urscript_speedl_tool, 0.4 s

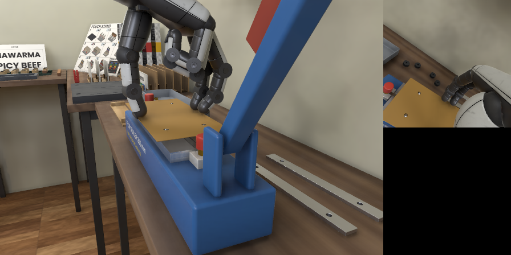R -31 98 431, 0 100 0, 94 0 33, 74, tips 21 18 177, 34 111 178, 9 116 178, -15 61 79, -31 60 72. Base. Camera 205, 0 31 95, 100 0 0

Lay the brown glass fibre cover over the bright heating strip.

speedl(in_tool([-0.001, 0.000, 0.005, 0.00, 0.00, 0.00]), a=5)
rq_move(144)
set_thumb([0.000, 0.000, 0.000])
set_index([0.000, 0.000, 0.000])
set_middle([0.000, 0.000, 0.000])
set_ring([0.000, 0.000, 0.000])
set_little([0.000, 0.000, 0.000])
set_base([0.000, 0.000, 0.000])
